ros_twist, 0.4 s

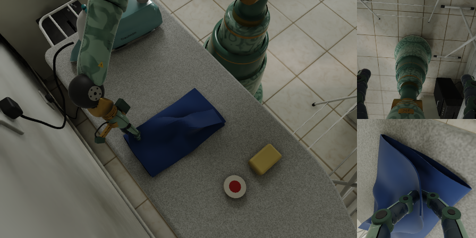R 179 -607 915, 52 18 -84, -76 -34 -55, 0, tips 0 -2 97, 0 4 98. L 357 -25 1144, 0 0 -100, 0 -100 0, 83, tips 0 50 96, 0 -49 97. Camera 383 -651 1533, -27 23 -94, 63 77 1

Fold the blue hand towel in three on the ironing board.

right_twist: {linear: {x: 0.000, y: 0.000, z: 0.000}, angular: {x: 0.00, y: 0.00, z: 0.00}}
right_gripper: {position: 0.000}
right_thumb: {thumb_x: 0.000, thumb_y: 0.000, thumb_z: 0.000}
right_index: {index_x: 0.000, index_y: 0.000, index_z: 0.000}
left_twist: {linear: {x: 0.000, y: 0.000, z: 0.000}, angular: {x: 0.00, y: 0.00, z: 0.00}}
left_gripper: {position: 0.083}
left_thumb: {thumb_x: 0.000, thumb_y: 0.000, thumb_z: 0.000}
left_index: {index_x: 0.000, index_y: 0.000, index_z: 0.000}
